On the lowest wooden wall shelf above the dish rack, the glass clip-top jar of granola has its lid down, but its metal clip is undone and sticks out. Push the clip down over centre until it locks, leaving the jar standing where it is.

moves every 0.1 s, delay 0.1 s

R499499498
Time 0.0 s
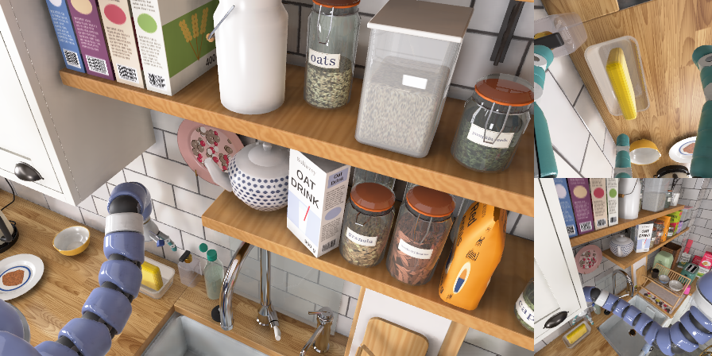C539 R403774490500600500405500468142t500418647i571541647m429541647e412712425

R499499498t500508503i497498502m503498502
Rt500537510i482492507m517490507
Rt500568507i462482510m536479510
Rt500589489i452477507m546473507
Rt500576476i457479502m541476502
Rt500544479i474487499m525485499
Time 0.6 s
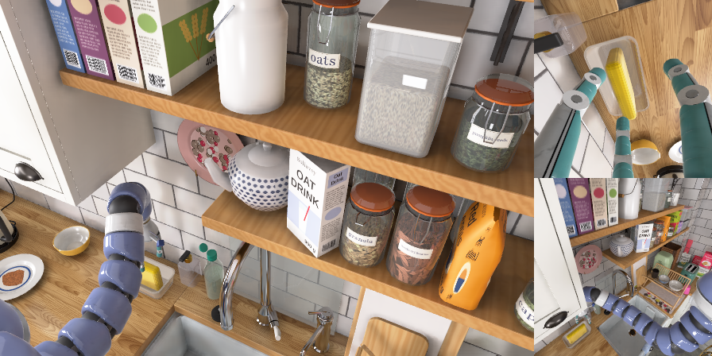C539 R403774490500600500405500468036t500501650i531522657m467519657e412712425

Ri492496499m507495499
Rt500505496i498498499m501499499
Rt500497502i497496491m508496491
Rt500481511i496494475m506497474
Rt500472514i502497458m503499459
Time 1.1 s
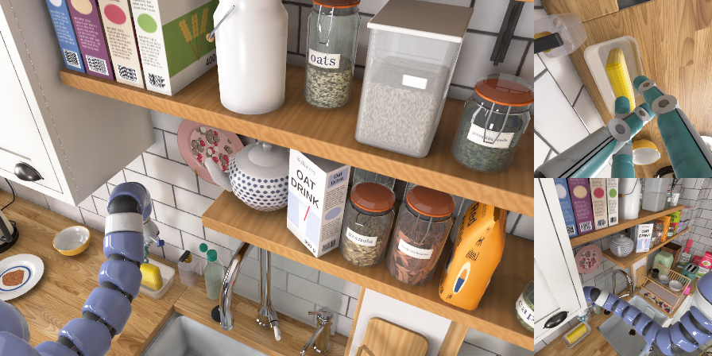C539 R403774490500600500405500468021t500527635i511510651m488506651e412712425

Rt500477509i507501464m493505464
Rt500484507
Rt500492503i502503493
Rt500496501i502501497m498501497
hold
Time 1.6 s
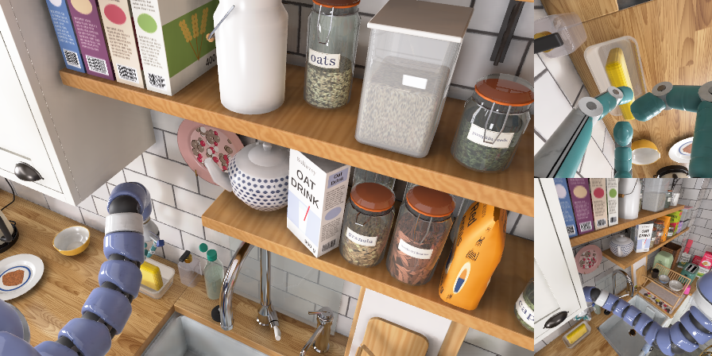C539 R403774490500600500405500468010t500503646i516509611m484509610e412712425

R498497499503497501500i501500498m499500499
R496495499507491503500e525509491
R495493496509487504500e538514487
R495492491509486505500
R493489488509486506500e539513484
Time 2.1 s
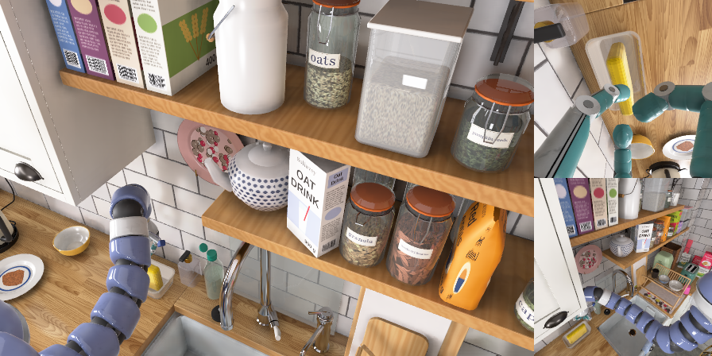C539 R402773490497600507409500458009t500500647i517509609m483509608e422715421

R493489484508486506500
R494486481508487505500
R496483479507487505500
R496482477507488504500
R497481476506488504500
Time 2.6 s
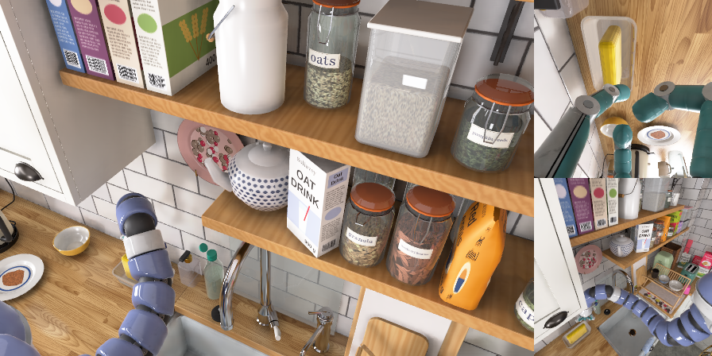C539 R399768483488598518420501440009t500500647i517509609m483509608e437717413

R498480475506489503500
R499479473505489502500
R499478472505489501500
R499477471504489501500
R500476470504489501500
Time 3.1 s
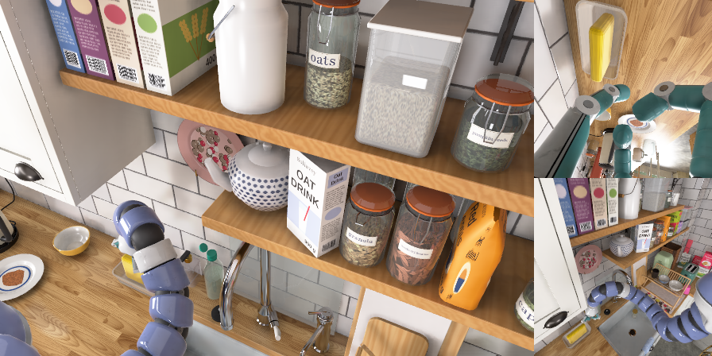C539 R399759472482595525431506428009t500500647i517509609m483509608e448714404

R501476470504490501500
R502476471503490501500e523486482
R503476472503491501500
R504475471502491502500e522485483
R506475471502492503500
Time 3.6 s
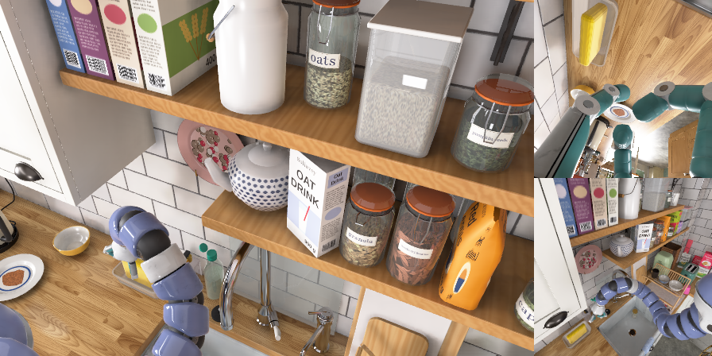C539 R400749459478594527442510419009t500500647i517509609m483509608e459708397

R507475470502493503500
R508474470502493503500
R509473471501494504500
R510474471500494505500
R511474471501495506500
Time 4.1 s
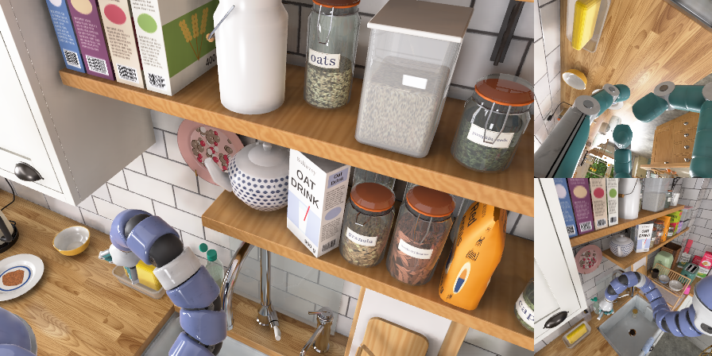C539 R403738447471592528450511414009t500500647i517509609m483509608e469703390

R512473471501495506500
R514472471501496506500
R516472471501496506500
R517472471501497506500
R517472470502498507500
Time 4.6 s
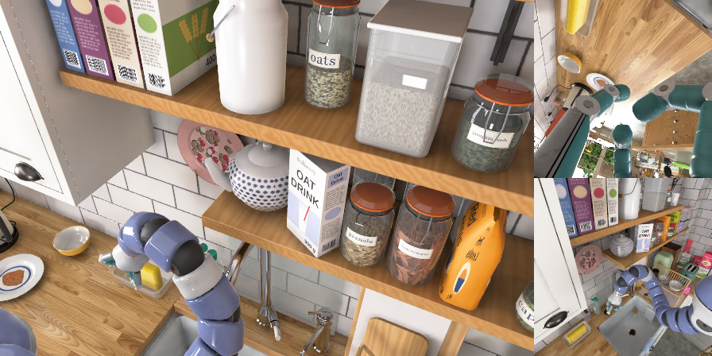C539 R409727435462588528455508411009t500500647i517509609m483509608e481701383

R515477475
R509486485501499503500
R503494494
hold
hold
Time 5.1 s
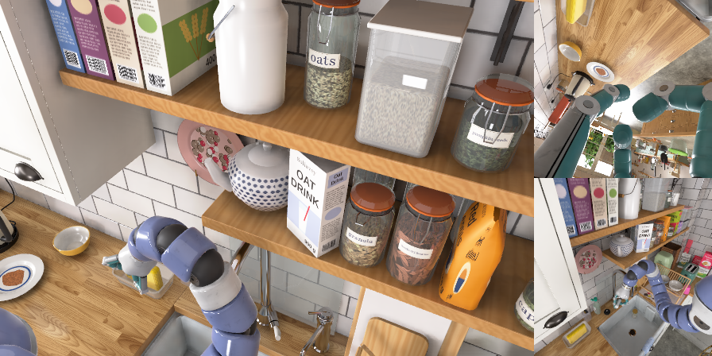C539 R414720427457585529456507411009t500500647i517509609m483509608e486700378

hold
hold
R499498498
R498498497
hold
hold
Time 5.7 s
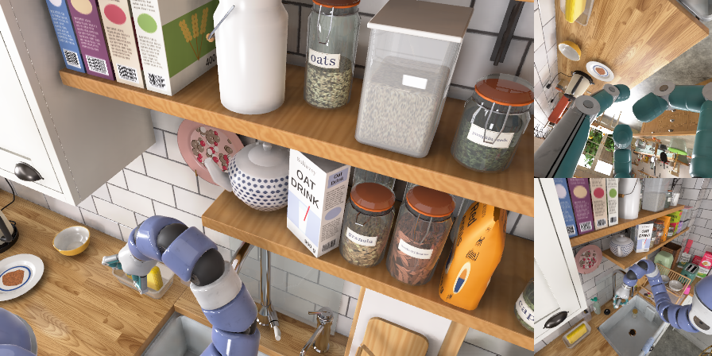C539 R414720427456585528456507411009t500500647i517509609m483509608e486699378

hold
R507490490501500502500e512490480
R514480481502500504500e522478459
R521473474504500505500e528469443
R522472473505500506500e527470439
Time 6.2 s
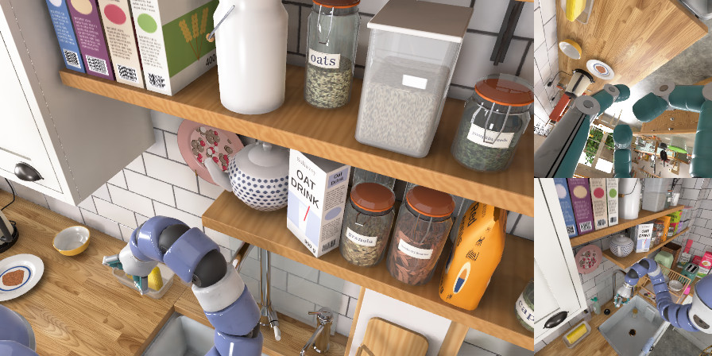C539 R417715424454584530455507411009t500500647i517509609m483509608e492693367

R523473474505500505500e526478447
R524473476506501504500e524487456
R527472477507502503500
R528473477507503502500e522494462
R529472477508503501500e521492461
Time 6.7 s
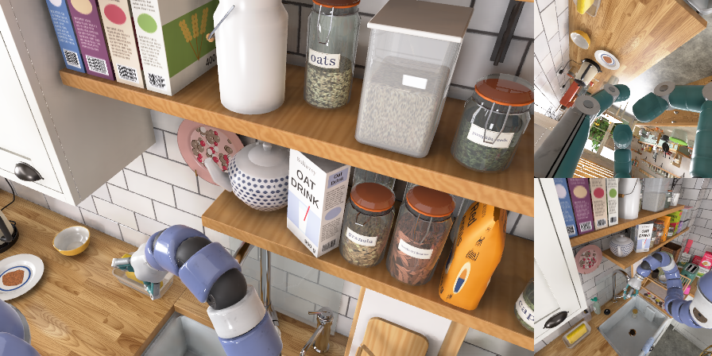C539 R429703413450578538453513413009t500500647i517509609m483509608e501685346

R529473478508504500500e519490459
R530475478508504499500e518491458
R532474480508505498500e517490458
R533474481509505497500
R534474481510506496500
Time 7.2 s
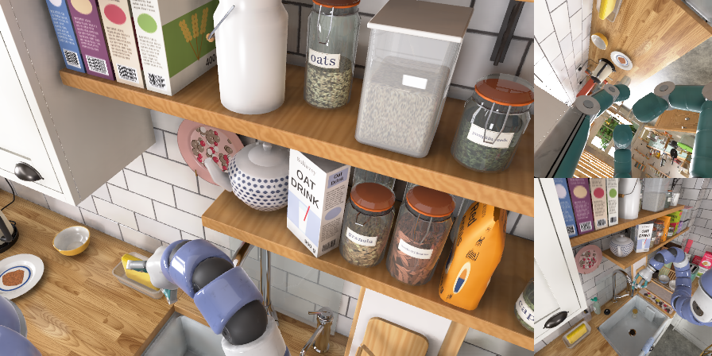C539 R443691404455573551447525419009t500500647i517509609m483509608e506680327

R534474481510507495500e513486455
R535472482510508494500
R535472482510508493500
R536473482510508492500
R537472483510508491500
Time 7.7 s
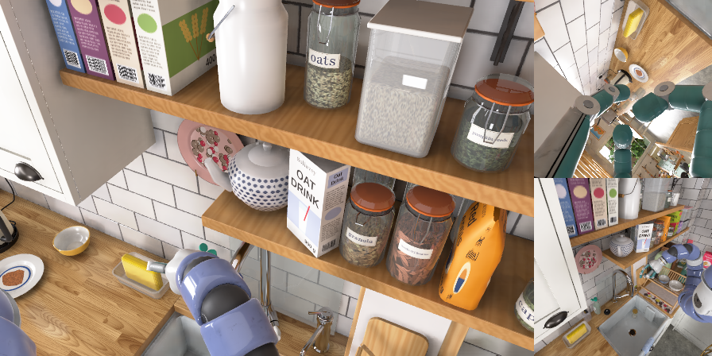C539 R460679397467567567442541430009t500500647i517509609m483509608e508675307

R537472483509508491500
R537472484509509490500e503482459
R537472484509509489500
R537472484509510488500
R537473484509509488500
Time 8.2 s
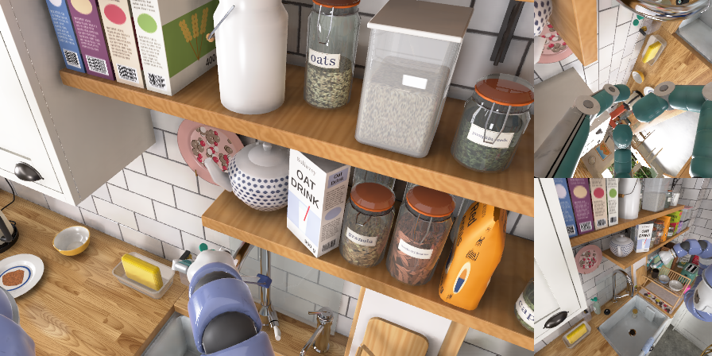C539 R478666390487560579441559445009t500500647i517509609m483509608e506669290

R538471485509509487500
R538471485508509486500
R538471485508510486500
R538471485507510485500
R538470485507510485500
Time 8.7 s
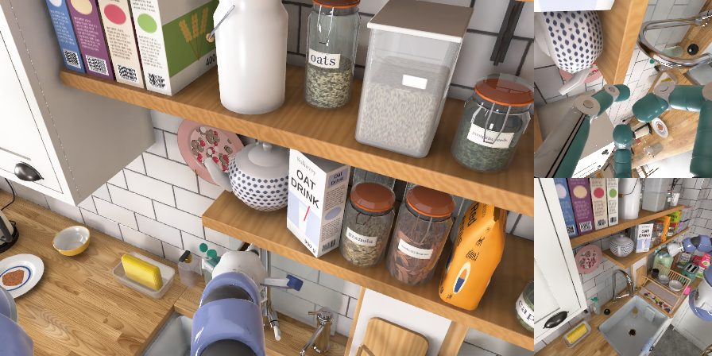C539 R496653383510550586448576461009t500500647i517509609m483509608e503664278

R538469485506510484500
R538469486506510483500e484489477
R535472487505509484500
R524481491504507489500
R511489496
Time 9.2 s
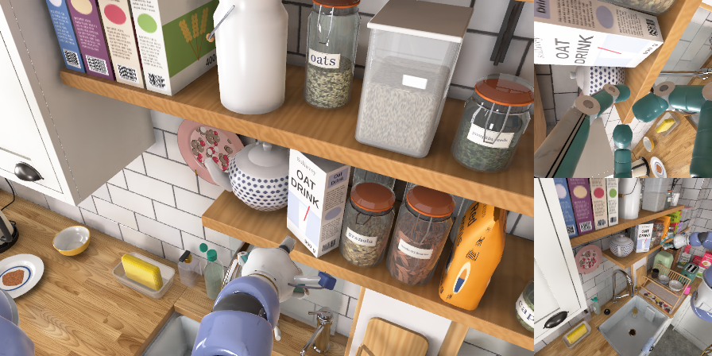C539 R514640377532538587464590474009t500500647i517509609m483509608e498659269

hold
hold
hold
hold
hold
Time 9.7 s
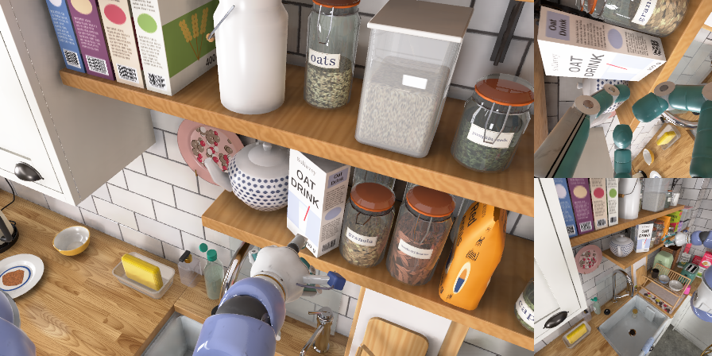C539 R517639377535535587466591477009t500500647i517509609m483509608e497659268

R497500502
R496500503
hold
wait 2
R500498500500500499500
R508493497501502496500
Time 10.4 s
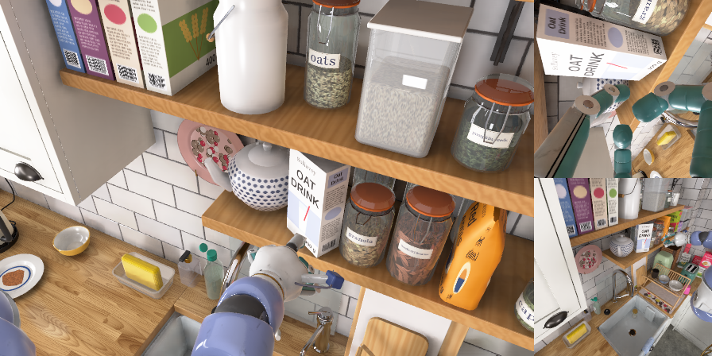C539 R516639377535535587466591477009t500500647i517509609m483509608e497659268

R516486494502504492500
R522481492502506489500
R524479491502507488500
R525479491502507488500
R525480491502507488500
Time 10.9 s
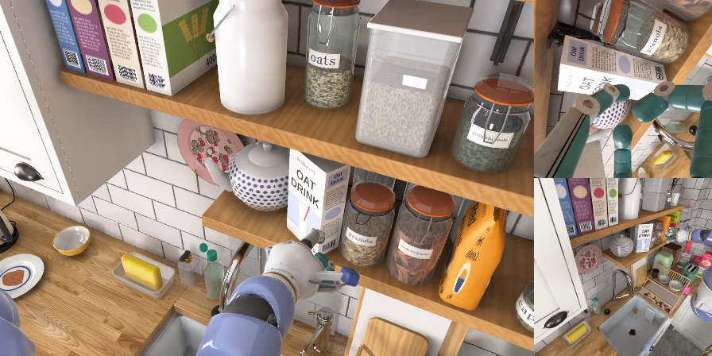C539 R526631374547527584478596482009t500500647i517509609m483509608e496658266

R525480492502508488500
R523481492502508489500
R515486495502505492500
hold
hold
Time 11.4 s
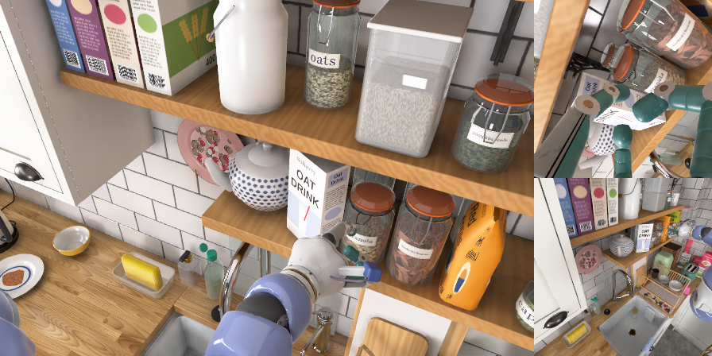C539 R536624371557518580490598486009t500500647i517509609m483509608e494657266

hold
hold
R501500508
R504502516
R506503523
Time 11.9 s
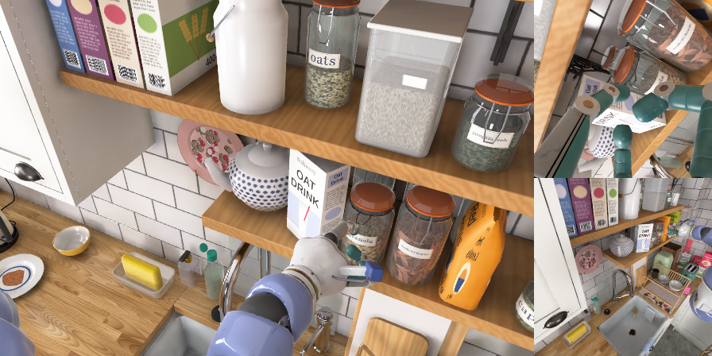C539 R537624373557517580490598486009t500500647i517509609m483509608e495657268

R506504526
R506505525
R506505523
R505506520
R504505517
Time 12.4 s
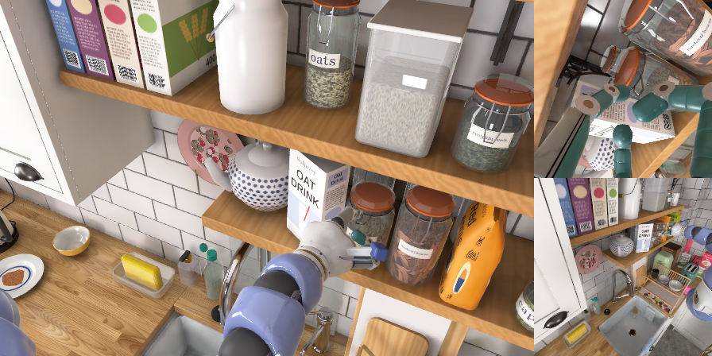C539 R541627383557517580490598486009t500500647i517509609m483509608e498660278

R503505514
R502504512
R502503509
R501502507
R500502504
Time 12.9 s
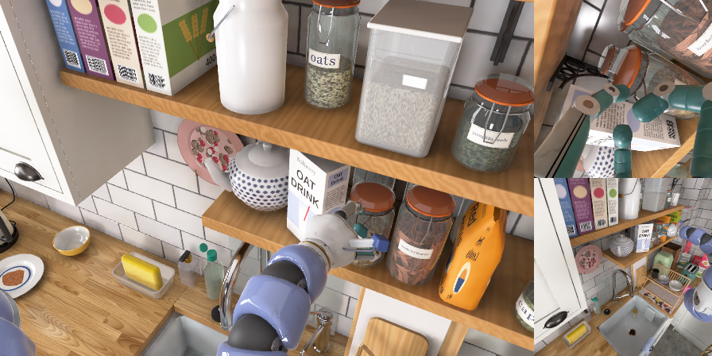C539 R543629388557517580490598486009t500500647i517509609m483509608e500661283

R499501503
hold
hold
R498500501
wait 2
R498501498
R498503496
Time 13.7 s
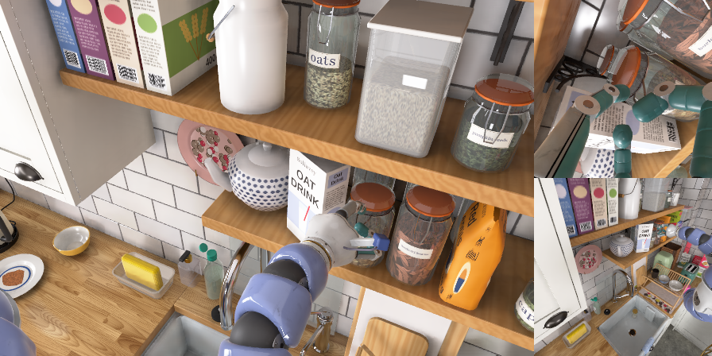C539 R543630389557517580490598486009t500500647i517509609m483509608e500662283

R498505496
R498506497
R497505497
R497505497
R497505498
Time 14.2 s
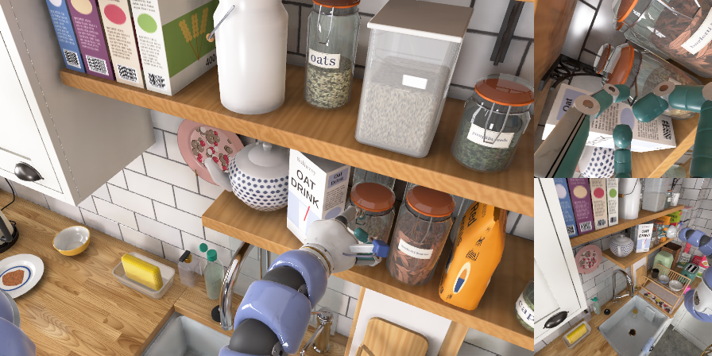C539 R543632387557517580490599486010t500500647i517509609m483509608e499664281

R498506498
R498506498
R498505499
R497505499
R498505499
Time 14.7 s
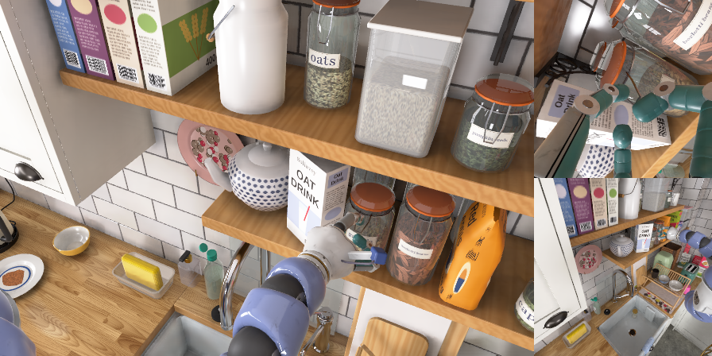C539 R542635387557517580490599486010t500499647i517509609m483509608e498666280

R498506499t500501499
R498505500
R498505501
R498505501t500502500
R498506501e497503499
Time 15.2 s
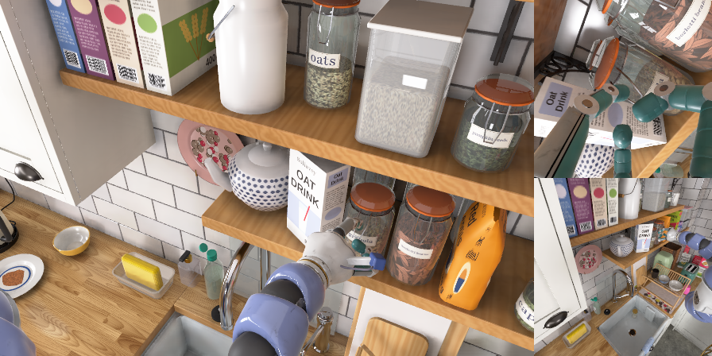C539 R542637386557517580490599486010t500500646i517509609m483509608e497668279

R498505501
R498504501
hold
Rt500499500
hold
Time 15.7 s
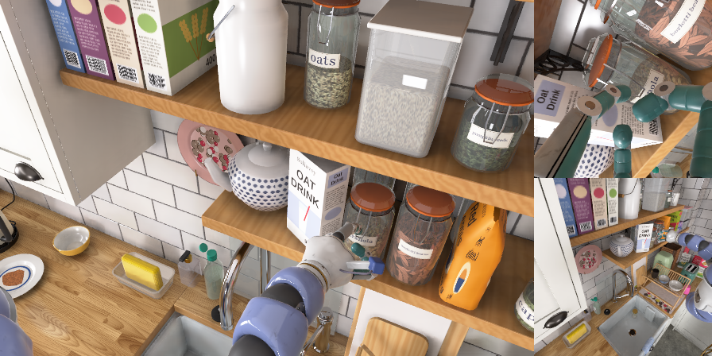C539 R543640386557517580490598486010t500501647i517509609m483509608e495669278

hold
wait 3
R498498500
hold
hold
hold
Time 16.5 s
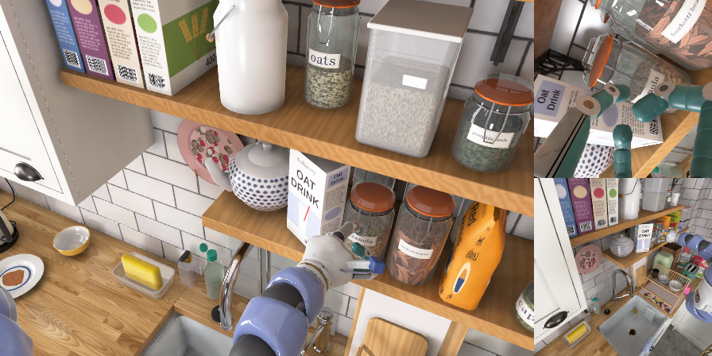C539 R542639386557517580490598486010t500500647i517509609m483509608e495669278

R497498497499500500500
R494496493499499500500
R490493487498497501500
R488492482497496502500
R486490479496496503500
